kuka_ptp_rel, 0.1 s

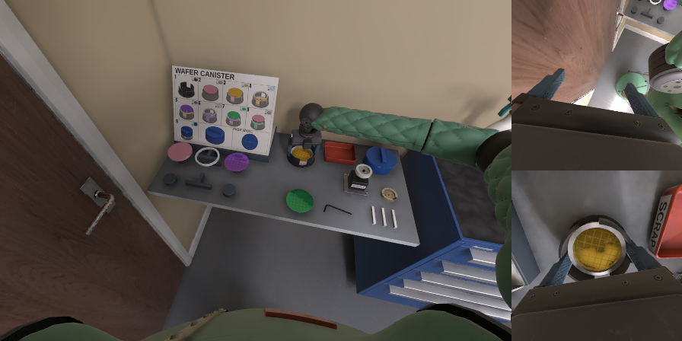R joints 65 44 -88 95 -113 75 -124, 785 -221 879, 7 0 -100, -2 -100 0, 100. L joints 150 -6 31 141 33 90 -162, -9 453 1543, 47 19 -86, 0 -98 -22, 110. Torso joints 841. Base. Head -2 52. Camera 136 -5 1593, 62 -2 -79, -3 -100 0

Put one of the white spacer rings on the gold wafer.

R: GRIP(109.6)
